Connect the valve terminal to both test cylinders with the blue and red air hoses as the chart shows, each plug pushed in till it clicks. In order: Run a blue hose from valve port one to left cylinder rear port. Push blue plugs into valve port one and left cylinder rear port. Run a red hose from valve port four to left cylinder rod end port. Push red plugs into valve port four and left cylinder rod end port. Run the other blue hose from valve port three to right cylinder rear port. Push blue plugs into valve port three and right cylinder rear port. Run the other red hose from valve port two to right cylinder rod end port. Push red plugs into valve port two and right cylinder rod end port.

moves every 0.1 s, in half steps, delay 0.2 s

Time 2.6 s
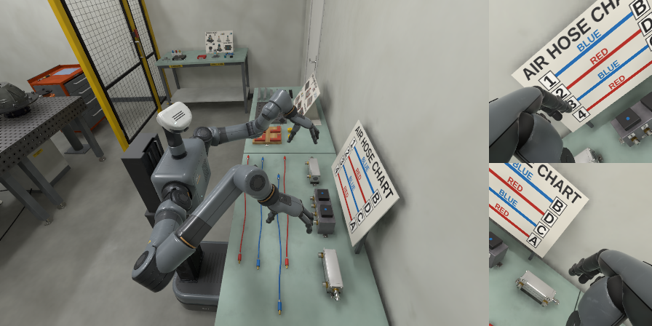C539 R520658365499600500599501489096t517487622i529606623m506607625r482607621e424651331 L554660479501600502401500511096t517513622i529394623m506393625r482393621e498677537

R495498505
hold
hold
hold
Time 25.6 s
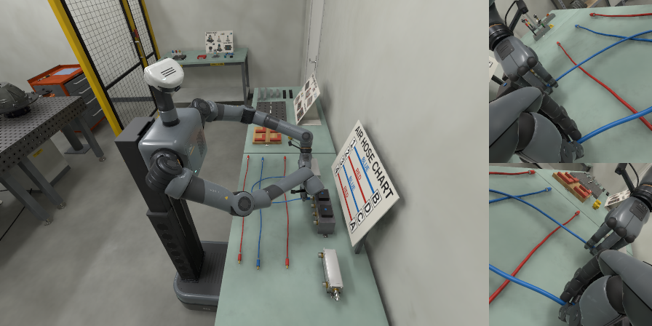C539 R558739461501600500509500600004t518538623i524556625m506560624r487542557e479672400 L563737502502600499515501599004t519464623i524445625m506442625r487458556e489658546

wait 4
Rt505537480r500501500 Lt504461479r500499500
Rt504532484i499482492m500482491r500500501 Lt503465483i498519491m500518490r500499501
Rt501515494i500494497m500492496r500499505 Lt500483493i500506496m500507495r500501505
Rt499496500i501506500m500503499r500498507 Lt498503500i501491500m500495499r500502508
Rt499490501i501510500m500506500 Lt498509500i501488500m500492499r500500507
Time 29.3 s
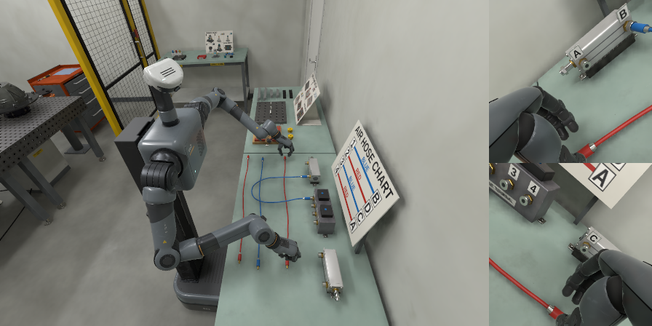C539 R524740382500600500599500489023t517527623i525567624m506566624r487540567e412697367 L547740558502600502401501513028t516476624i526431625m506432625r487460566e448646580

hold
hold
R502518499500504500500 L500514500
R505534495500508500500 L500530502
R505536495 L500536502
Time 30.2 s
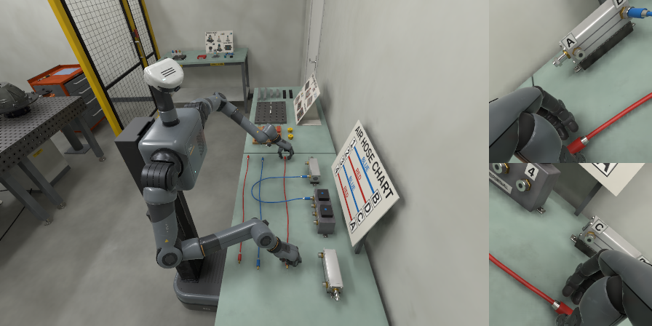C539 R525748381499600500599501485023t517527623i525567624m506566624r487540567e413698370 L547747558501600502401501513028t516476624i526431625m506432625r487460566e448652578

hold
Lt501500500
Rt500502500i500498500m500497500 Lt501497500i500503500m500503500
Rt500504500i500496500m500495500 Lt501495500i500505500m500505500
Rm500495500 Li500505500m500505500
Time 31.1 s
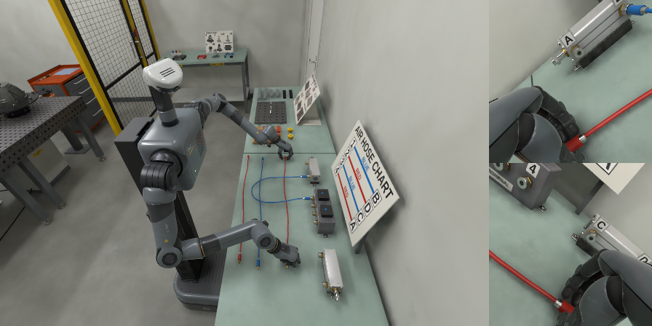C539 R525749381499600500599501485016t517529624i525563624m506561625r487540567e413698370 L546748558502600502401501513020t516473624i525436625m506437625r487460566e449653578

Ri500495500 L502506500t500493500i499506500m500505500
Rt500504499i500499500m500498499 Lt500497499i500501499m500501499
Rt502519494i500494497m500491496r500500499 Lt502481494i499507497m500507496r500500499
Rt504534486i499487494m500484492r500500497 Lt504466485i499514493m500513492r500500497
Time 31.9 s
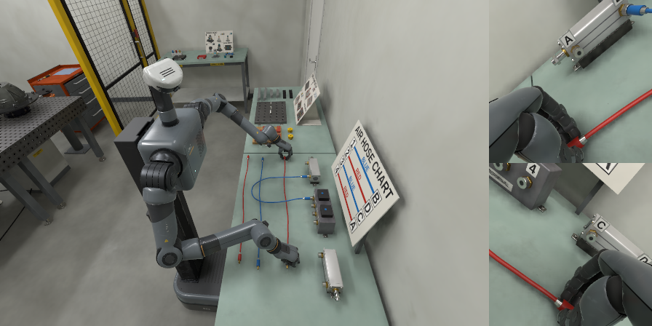C539 R525749381499600500599501485008t516533623i525558624m506558624r487540564e413698370 L546748558502600502401501513008t516467623i524442624m506443624r487460564e449653578

R506470510500488500500r500500497 L504472493501512502500r500500497
R509454521500474500500 L508454485505526503500
R513448530500462500500m500479488r500501497 L507446481507536506500m500520489r500499497
R516452535500454500500 L509448480507542506500
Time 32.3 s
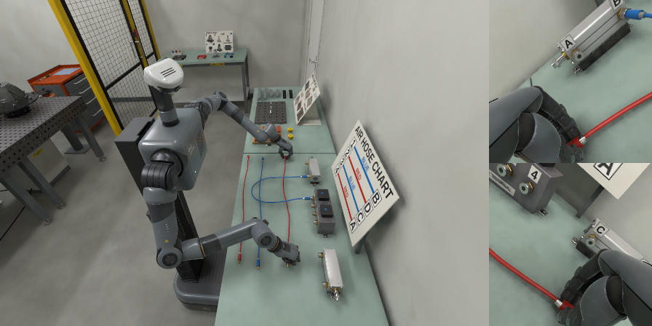C539 R526746382499600500599500489007t516534623i525558624m506558625r487540561e414698368 L547745557501600503401500517007t516466623i524442624m506442624r487460561e450649579

R520462538500452500500 L509460478509544506500
R521468540500452500500r500501498 L512470474509546506500r500499499
R521472540500452500500 L512476474508546508500
R519478542502452500500 L513478472506546508500
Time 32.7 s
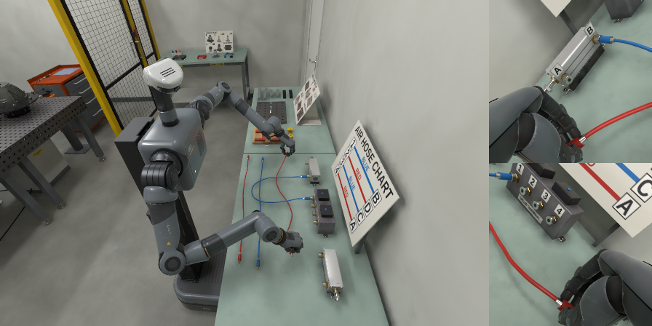C539 R530736389500600499598500520007t516534623i525558624m506558625r487541558e420693360 L549735553499600509411495545007t516466623i524442624m506443624r487459558e457636578

R519482542502454500500 L513480470506548508500r500499499
R522488544500454500500 L511488470509548506500
R526492547500452500500 L513492470509546506500
R525496549502452500500 L515498471508544508500
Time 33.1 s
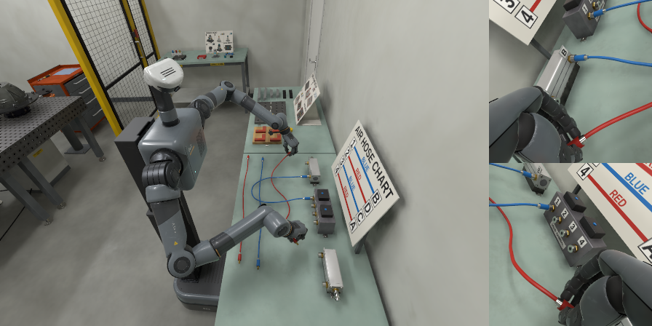C539 R534731399500600499584500554007t516534623i525558624m506558625r487542556e431687355 L552730548498599515432488572007t516466623i524442624m506443624r487458557e463636576

R525496551502452500500 L518500469509544506500e541518473
R527496552500452498500 L516500467509546506500
R529498552500454498500 L516498467507546506500
R528500554500454500500 L514502466507546506500
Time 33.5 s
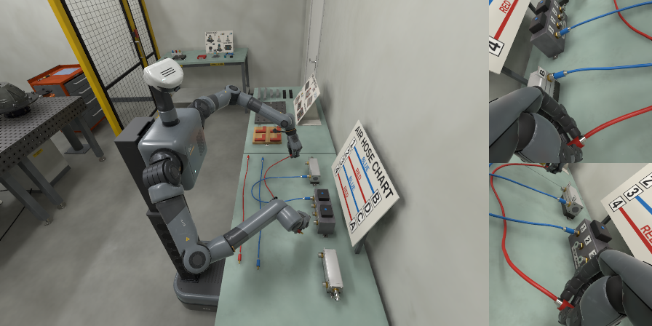C539 R540730409501600499560501580007t516534623i525558624m506558625r487542556e445683356 L555730541500598522461480590007t516466623i524442624m506443624r486457556e471640571

R529504552500454500500 L514506468509544506500
R524522539500456500500 L514522475509542506500
R519536525500460500500 L512538482507536506500
R514534511500474500500 L510538492505524503500
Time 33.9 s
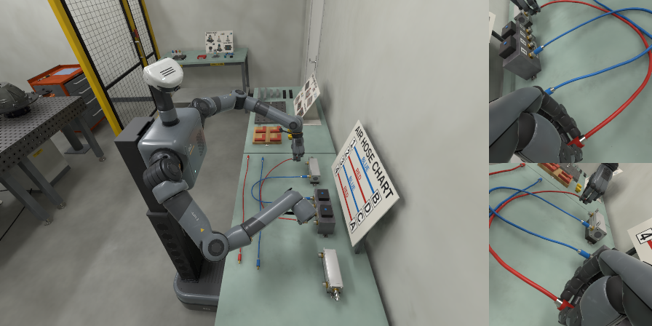C539 R547731421501600499529500596007t516534623i525558624m506558625r487542556e460679363 L559730534504596526495474596007t516466623i524442624m506443624r486457556e480645564

R508524502500486500500 L509526498504514501500
R502512499 L506510499
Rt507539480r500501500
hold
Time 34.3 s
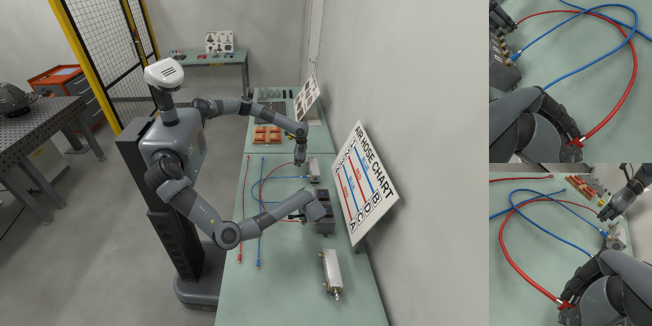C539 R550738425501600499508501600007t516534623i525558624m506558625r487542556e468677371 L562737531507595529515470594007t516466623i524442624m506443624r486457556e486650556

hold
hold
Lt508461480i498522490
R502502499 L502500500
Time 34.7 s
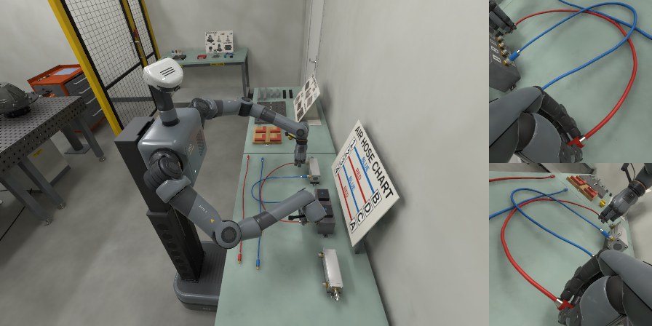C539 R550738425501600499507500600007t516534623i525558624m506558625r486543556e468677371 L562738531507595529515470594007t516466623i524442624m506443624r486457556e486651555

R507504498 L504498499500498502500
R511502498501502502500 L511498498
R515502497 L515498499500498502500
R517502498 L515500499
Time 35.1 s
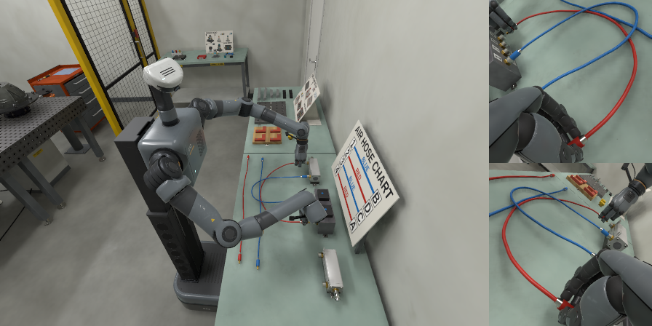C539 R551738424501600499508500600007t516534623i525558624m506558625r486543556e468676372 L563737531506595529514470594007t517466623i524442625m506443624r486457556e487651554

R515500499 L513498499
R508500500 L511498498
R506500499 L508500500
R507498498 L506502499
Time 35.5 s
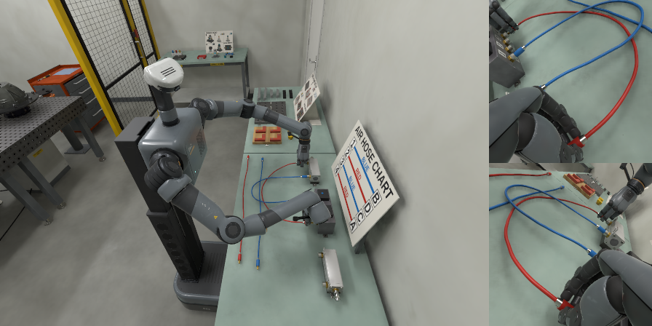C539 R554739424500600500508500600007t516534623i525558624m506558625r486543556e471675375 L566737531505596529514470595007t517466623i524442625m506443624r486457556e489652551

hold
hold
R502500500 L498500500
R498498500 L494500499
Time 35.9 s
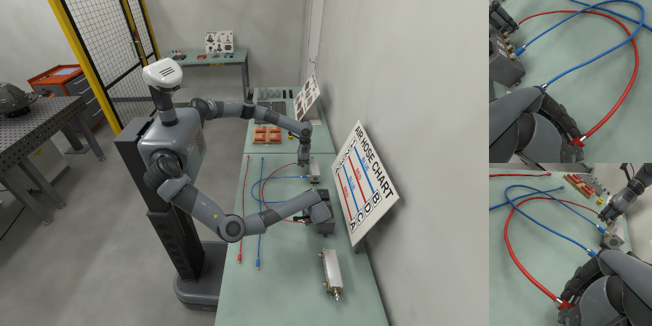C539 R554739424500600500508500600007t517534623i525558624m506558625r486543556e472674375 L566737531505596529514470595007t517466623i524442625m506443624r486457556e490652549

R496498499 L494500499
R498496501 L495500497
L499500498
R502498500 L502500499
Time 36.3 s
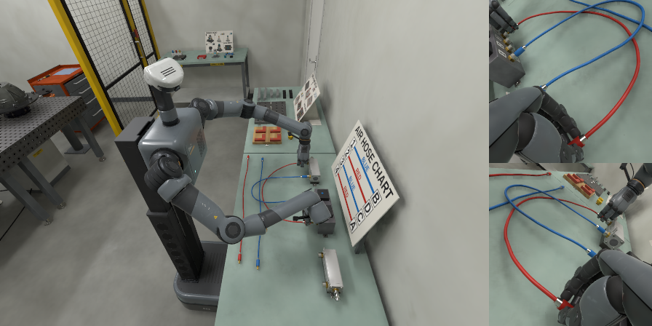C539 R554738424500600500508500600007t517534623i525558624m506557625r486543556e471675374 L566737531505595529514470595007t517466623i524442625m506443624r486457556e489652550

R506500499 L504500499
R508500500 L506500499
R504500499
hold
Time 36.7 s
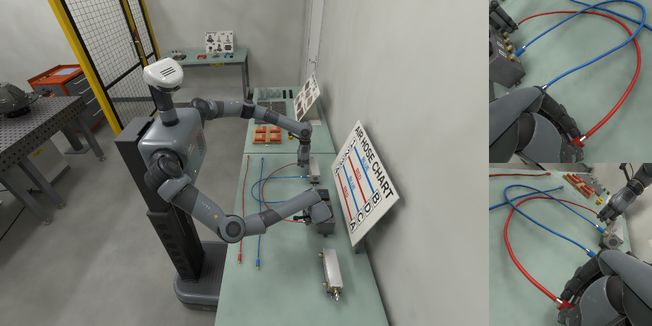C539 R555738424500600500508500600007t517534623i525558624m506558625r486543556e472674375 L566738530505596529514470595007t517466623i524442625m506443624r486457556e490652550

hold
R507500498 L506500499
R511500498 L511500498
R515500497 L513500497
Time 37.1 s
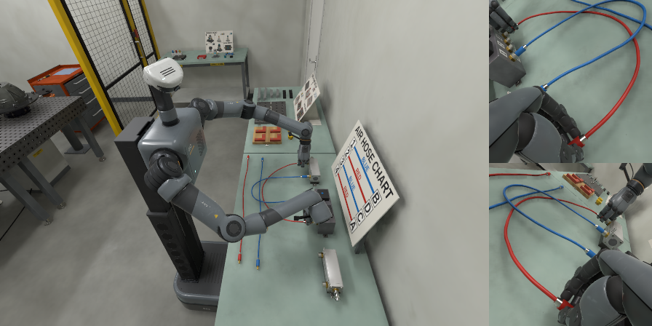C539 R555738424500600500508500600007t517534623i525558624m506558625r486543556e472674375 L567738531505596529514470595007t517466623i524442625m506443624r486457556e490652549

R517500496 L515502497
R515500497 L517502498t505461480i498523489
R515500497t506538480i498479490 L516502500
L515502497
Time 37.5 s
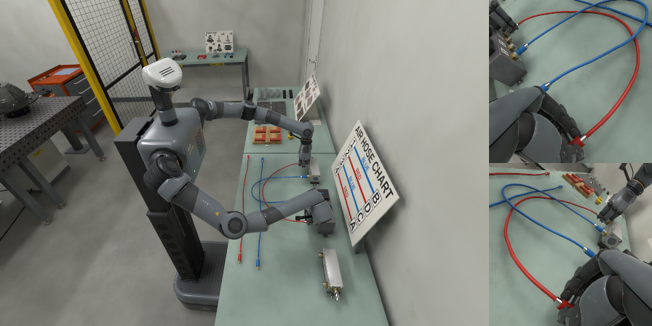C539 R556738424500600500508500600007t517534623i525559624m506558625r486543556e474673378 L568738530505596529514471595007t518466623i524442625m506444624r486457556e492653546

R513502497
hold
hold
R506504499500500500500 L506504499500500500500
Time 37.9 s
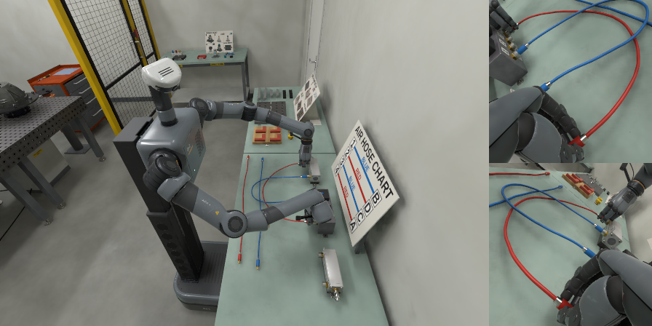C539 R557738424500600500508500600007t518534623i525559624m506557624r486543556e475672378 L568737530505596529514470595007t518466623i524442625m506444624r486457556e493653545

hold
hold
L509504498500500500500
R504502499t504538480 L504502499
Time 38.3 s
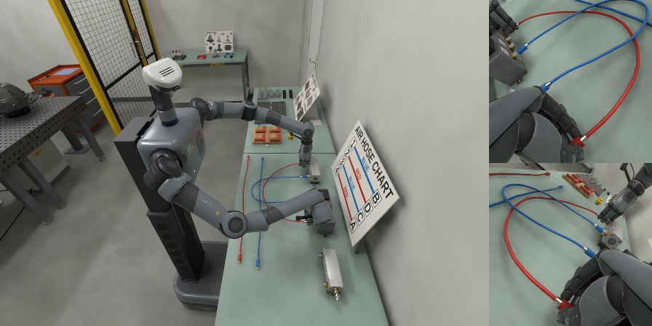C539 R557738424500600500508500600007t518534623i525559624m506557624r486543556e474673378 L568738530504595529514470594007t518467623i524442625m506444624r486457556e492653545

hold
hold
R504502499 Lt504462480m500518489
hold
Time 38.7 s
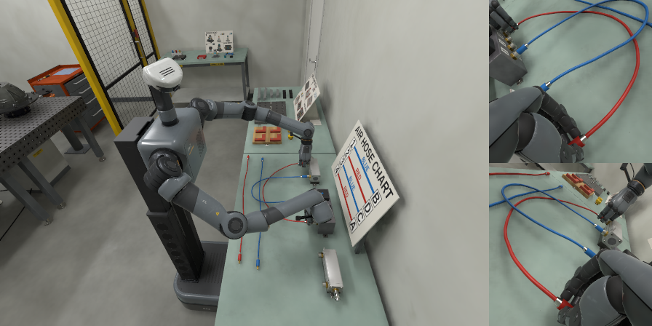C539 R556738424500600500508500600007t517534623i525559624m506557624r486543556e474673378 L568738530504595529514470594007t517466623i524442625m506444624r486457556e492653546

R502502500 L502502499
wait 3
Rt502524491i499487495m500487494 Lt502475490i499514494m500511494
Rt500504499i500498499m500498499 Lt500496499i500503499m500502499
Rt500499500i500501500m500501500 Lt500501500i500499500m500499500
Rt500499500i500502500m500502500 Lt500501500i500498500m500499500
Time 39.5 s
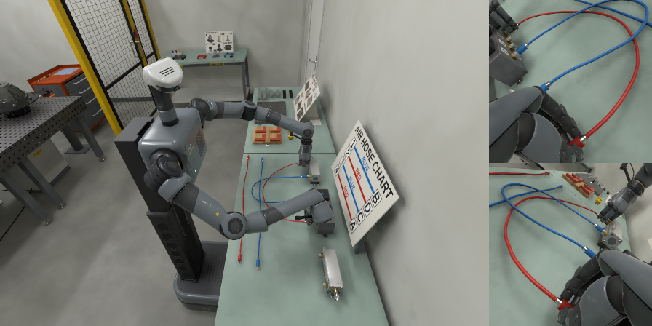C539 R556738424500600500508500600008t517534624i525559624m506557625r486543556e474673377 L568737530504595529514470594008t517467623i524442625m506443624r486457556e492653546

R502502499t500499500i500502500m500502500 Lt500501500i500498500m500498500
Rt500498500i500502500m500502500 L502502500t500501500i500498500m500498500
Rt500495500i501505500m500506500r500499503 Lt500504500i500495500m500493500r500501503
Rt500496499r500499505 Lm500494500r500502506
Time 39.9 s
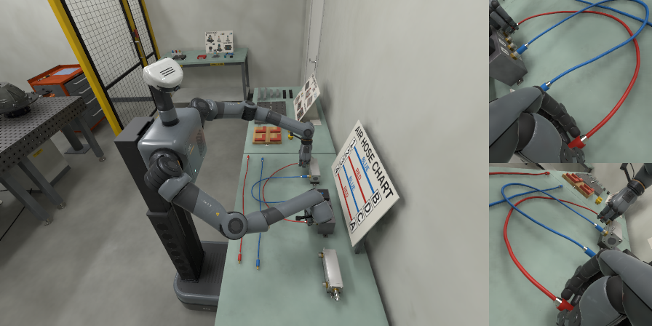C539 R557738424500600500508500600013t517531624i525561624m506560625r486543556e474673377 L568738530504595529514470594013t517470624i525440625m506441624r486457556e492653546

Rt500498500i500502500m500504500r500499505 Lt500502500m500496500r500502508
Rt500501500m500501500r500499505 Lt500499500r500501506
R496500501r500499505 L496500501r500500504
R488502499r500499504 L489502502500500498500
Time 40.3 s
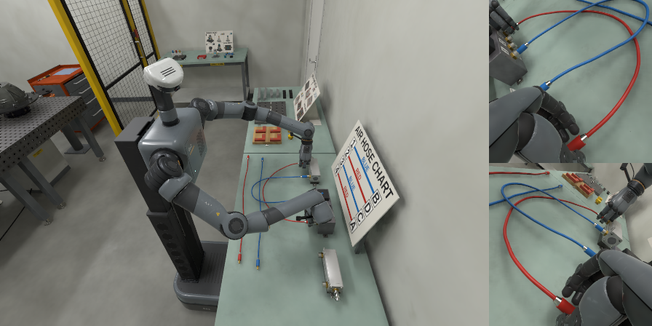C539 R557739424500600500508500600022t517527623i525565624m506565625r487542561e474673377 L569738530504596529514470594021t517473624i525435625m506435624r487460563e492653546

R482504498r500499503 L485502503r500500502
R480504499 L481502504
R484502500 L483502502
L491500502
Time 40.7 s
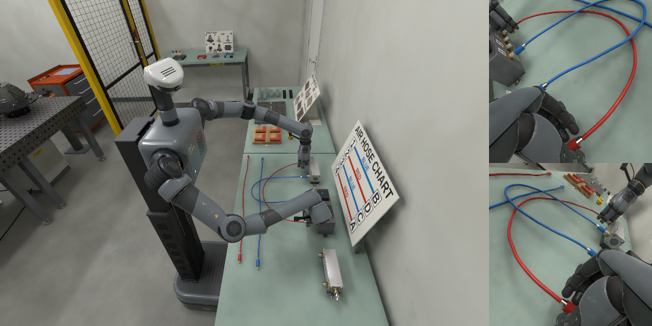C539 R554739424500600500508500600020t517529624i525565624m506565625r487540566e472674376 L566738531505595530514470594020t517472624i525435625m506435624r487460566e490653549

R498502500500502500500 L498500500
R500502500
Rt500505500i500496500m500495500 Lt500495500i499505500m500504500
Lt500494500i499506500
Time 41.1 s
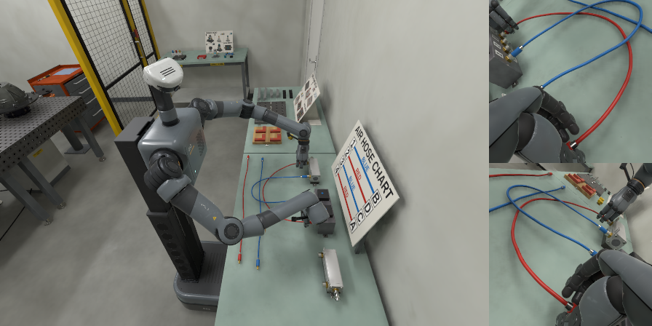C539 R553740424500600500509500600020t517529624i525565624m506565625r487540567e470676374 L565739531505595530514470594020t517472624i525435625m506435624r487460567e488652551

Rt500505500i500496500m500494500 Li499506500m500505500
Rt500505500i500495500m500499500 Lt500500499i499507499m500505500
Rt500505500 Li499506499m500505500
Rt500500499i500495500m500500499 Li499506500m500499500
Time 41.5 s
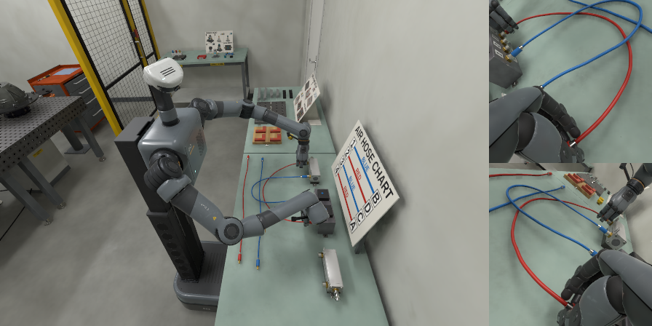C539 R553740424500600500509500600011t517533624i525561625m506561625r487540567e470676374 L565738531505595530514470594011t517468624i525441625m506440624r487460567e488652551

Rt500499499i500495500 Lt500496499i500502499m500502499
R502500500i499494500 Lt502479494i499508496m500509496r500500498
Ri499493500 L503498503t503468488i499514493m500515493r500500497
R504498499t500504499i500497498m500498499 L504500501
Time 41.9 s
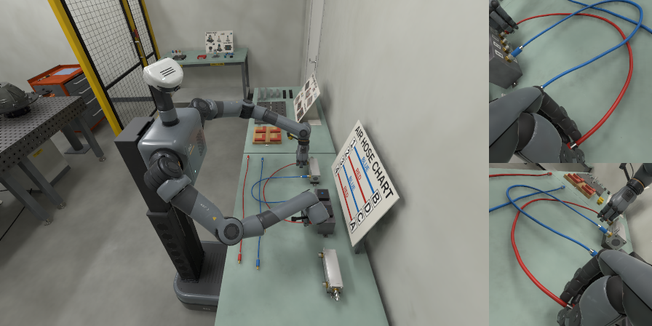C539 R552740424500600500509500600009t517533624i524556625m506561625r487540567e470676374 L564738531505595530514470594010t517470623i524445625m506442624r487460567e488653551

R507500498t501519494i499490495m500491496r500500498 L507500498t503470487i499515494m500515493r500500497
R511500496t504533486i499483491m500485493r500500497 L513498497t504467484i499517492m500517491r500500497
R517500496t505540479i498478489m500482491 L517498496t504463481i498519491m500519490
R524500495r500500497 L521498497t505462479i498521490m500521489r500500497
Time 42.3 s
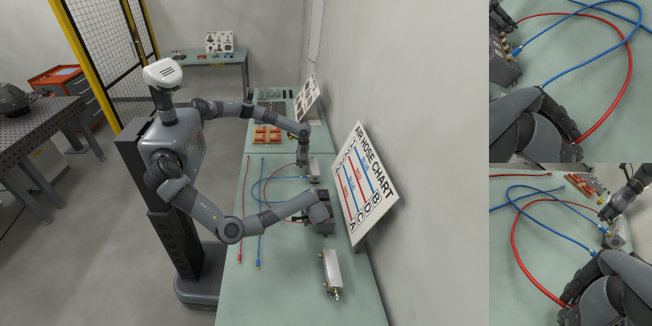C539 R553739424500600500509500600006t518534623i524555625m506559623r487540566e471675375 L565738531505595530514470594005t518465623i524446624m506442624r487460563e489653551

R528500496r500500497 L525500498
R529500492 L530500495t505462479r500500497
R527502492t505538479i498477489m500481490r500500497 L532500495
R529500492 L528500496
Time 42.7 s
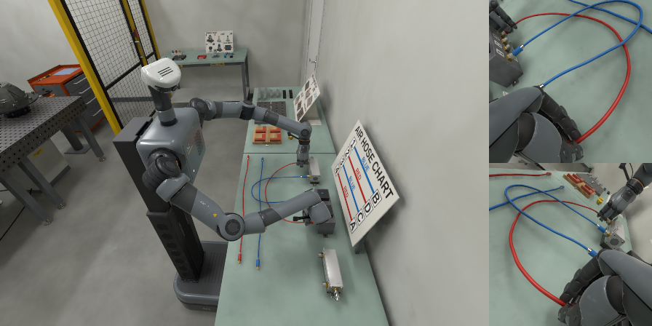C539 R554739424499600500509500600004t518536623i524555625m506559624r487540562e473674377 L566738531504595530514470594004t518464623i524446624m506442625r487460560e490653548

R530502493 L530500497t505461479i498522490m500522488r500499498
Ri498476489r500501498
R526502494 L526500496
R515502495 L515500495i498523489r500498499
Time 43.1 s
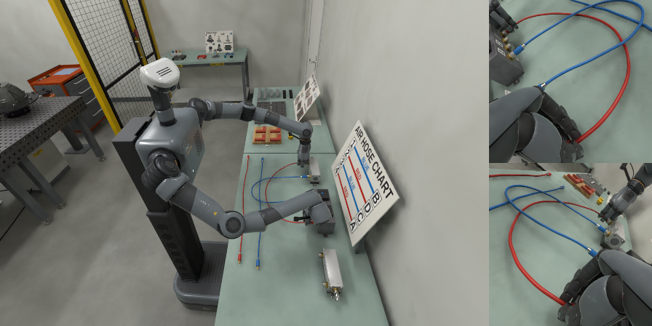C539 R554739424499600500508500600004t519537623i524555625m506559624r487540559e474673378 L566738531504595530514470594004t519464623i524445625m506442625r487459557e492654545

R507502498t504538479i498475488r500501499 L507500496
R499502498 L499500498
R492500498 L492500498
R494500499m500480490r500501499 L492500498
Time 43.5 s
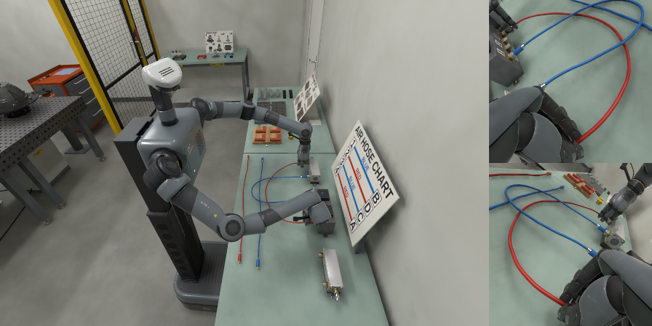C539 R554739424500600500509500600004t518536623i524555625m506559624r487542558e472674376 L566738531505595530514470594004t518465623i524446625m506443625r486457556e490653548

hold
hold
Rt505537480i498478489m500481490 Lt504462480i498521490r500500501
Rt502523490i499489494m500490494r500499503 Lt502476490i499510495m500511494r500502504
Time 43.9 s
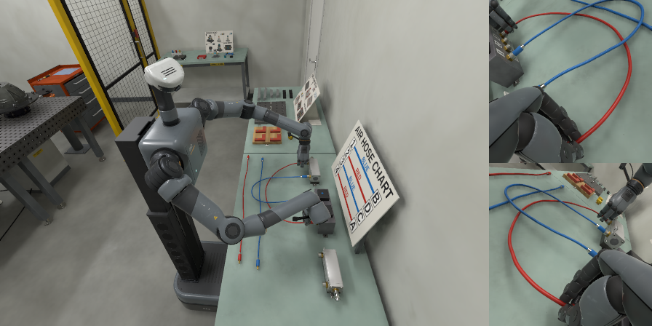C539 R554739424500600500509500600004t518537623i524554625m506559624r486543557e471675374 L566738531505595530514470594003t518465623i524446625m506443625r486457556e489653551

R494500499t500502499i501507500m500502499r500498508 L494498501t499498499i501493500m500497498r500502507
Rt499491501i501511500m500507500r500499507 L494498499t498508501i501487501m500491500r500502509
R494500501t499489501i501512500m500507501r500499506 Lt498510501i501487500m500491500r500501507
Rt499488501m500506501r500499504 Lt499510501
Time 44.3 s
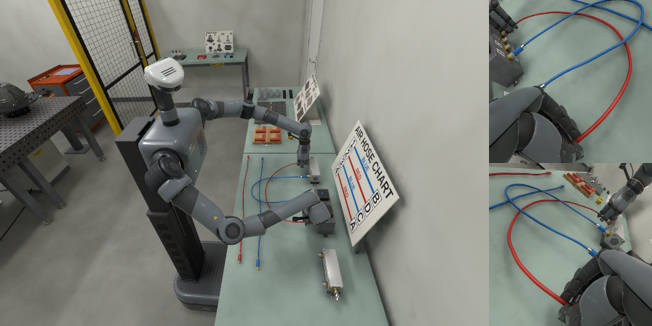C539 R554739424500600500509500600007t518536623i524558625m506561624r487541562e471675374 L566738531505595530514470594007t518465623i524443625m506440624r487459561e489653551

Rt500495500i500503499m500502500 Lt500504500i500498499
Rt500499500 Lm500500499
R498496500t500502500i500499500 L498496500t500499500i500501500m500501500
R490480498500504500500 L490482500498496500500t500499500
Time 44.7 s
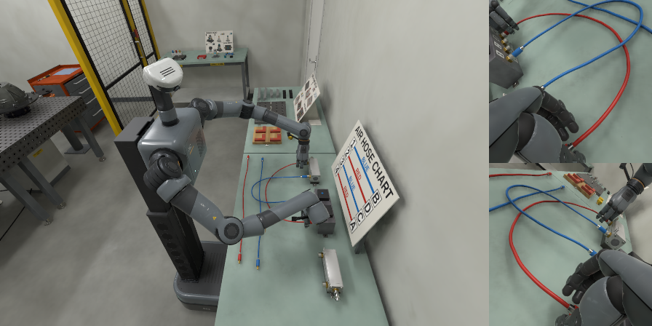C539 R553739424500600500509500600025t517525623i525567624m506567625r487540567e470676374 L565738531505595530514470594025t517474624i525433624m506433625r487460567e488653551

R476464496500512500500t500501500 L475466502497486497500
R453458489498528500500 L455458510495472495500e448460572
R434462482500540500500 L440462519493460494500
R429472471500548500500 L436474526491452494500
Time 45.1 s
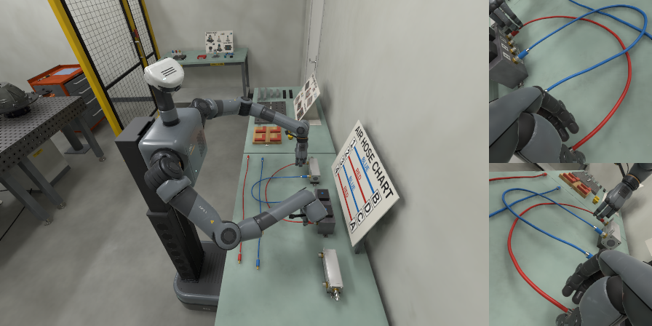C539 R550734423500600500516500599023t517527624i525567625m506567624r487540567e467677370 L562734531504596528506471596024t517473624i525433625m506434625r487460567e485651556

R433486463500550500500t500499500 L442486529491450494500m500499500
R440496459502550500500 L449496531491448494500
R443502456502550500500i500501500m500501500 L453502532491448494500t500501500i500499500
R442506451500552500500 L451504532489448493500
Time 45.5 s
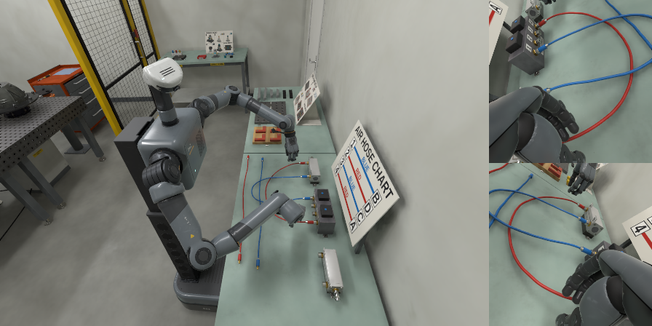C539 R535729416500600499549500587024t517527624i525567625m506567624r487540567e448682357 L548728537500597524471477593024t517473624i525433625m506433625r487460567e470641572

R440508449500552500500t500499500 L449506531490450491500m500499500
R440510449500550500500i500501500 L449508533492450492500t500501500i500499500
R442512449498548500500t500499500m500501500 L451508534491450494500
R448512453498544501500 L454510530491454494500
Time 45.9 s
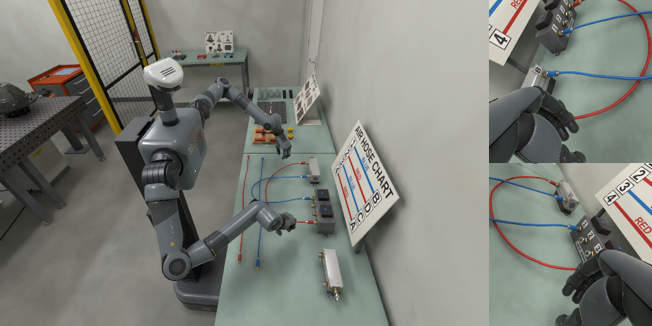C539 R522730405500600500578500562025t517526624i525568625m506568624r487540567e426685352 L538730544498599517437486576025t517474624i525432625m506432625r487460567e457631579

R453512456500542502500t500499500i500501500 L456514529493458494500t500501500i500499500m500499500
R456514461500538500500 L459514525493462494500
R458514467498532500500 L462512522493468494500
R462516470498528501500 L462514520495472497500
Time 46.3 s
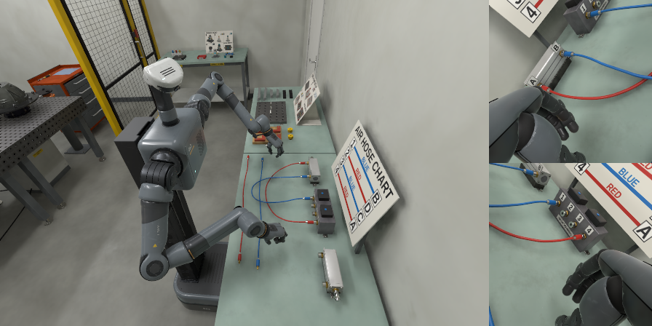C539 R511732395500600500594500533027t517525624i525569625m506569624r487540567e407687354 L527732550498599510415493551027t517475624i525431625m506431625r487460567e447624581

R462516468500528502500 L462518520495472497500
R459520466500530500500 L460520523495468497500
R455522465500530500500 L452524530495466495500
R456522469500528500500 L452522530495470495500
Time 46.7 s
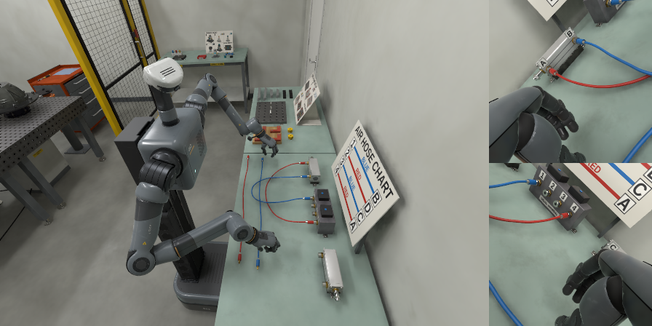C539 R502736388500600500599500511028t517525624i526569625m506569624r487540567e394688359 L519735554499600506405497532028t517475624i526431625m506431625r487460567e438626583

R464518477498524500500 L457520525497476497500
R477514484498516501500 L472516516497482497500e460524497
R492508492500508502500 L488510505e482512498
R500504498 Le496506499
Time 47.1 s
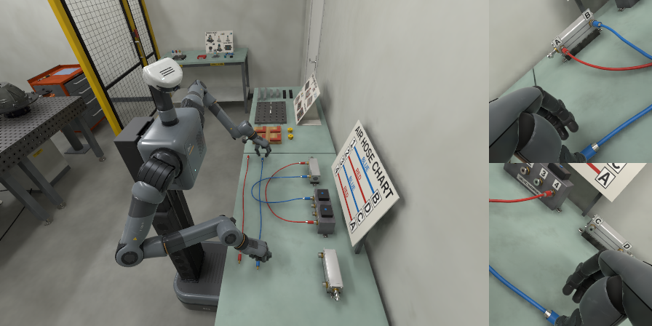C539 R493740382500600500600500492028t517525624i526569625m506569624r487540567e382687367 L509739560501600502401501512028t517475624i526431625m506431625r487460567e422634583

hold
hold
R500516500 L500514498
R500532500 L505528497
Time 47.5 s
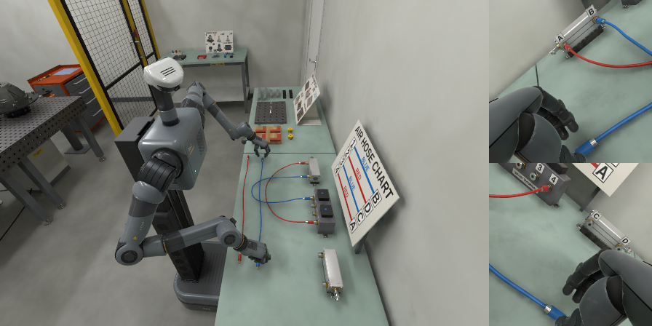C539 R493741382499600500599501490028t517525624i526569625m506569624r487540567e381687368 L509740560501600502400501510028t517475624i526431625m506431625r487460567e419636583

R500534500 L507532498
R500528502 L503528497
R500522500 L500522498
R500514500 L500514498
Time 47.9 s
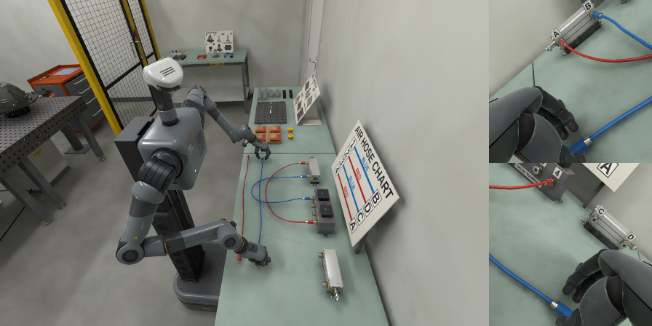C539 R493746382499600500599501490028t517525624i526569625m506569624r487540567e381688370 L510746559501600502401501510028t517475624i526431625m506431625r487460567e420641583

R500506500
hold
hold
Rt500503500i500497500m500498500 Lt501497500i500503500m500504500
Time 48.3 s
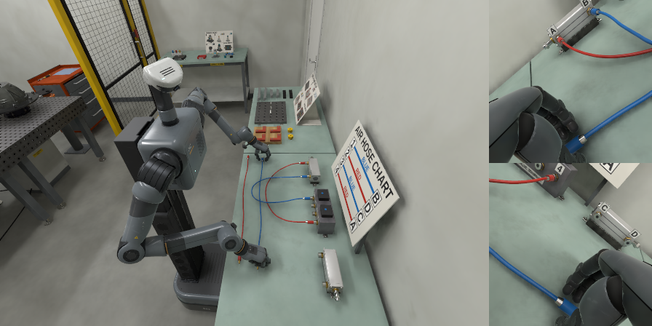C539 R493749382500600500599500490028t517525624i526569625m506569624r487540567e381689371 L510748559501600502401501510028t516475624i526431625m506431625r487460567e420644582

Rt500505500i500495500m500495500 Lt501494500i500505500m500506500
Rt500505500
Rt500504500i499495500m500495500 Lt500494500i500505500m500506500
Rt500504500i499495500m500495500 Lt500495500i500505500m500506500
Rt500504500i499495500m500495500 Lt500494500i500505500m500506500
